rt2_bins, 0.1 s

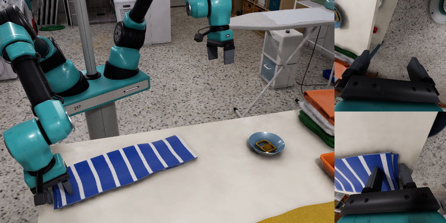R 729 -424 898, 3 18 -98, -17 -97 -18, 44. L 622 262 1067, 19 -3 -98, -97 17 -19, 92. Camera 1377 -511 1513, -69 48 -54, 58 81 -2

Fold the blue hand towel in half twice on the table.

0 128 130 128 128 128 128 156 128 128 128 128 128 128 5
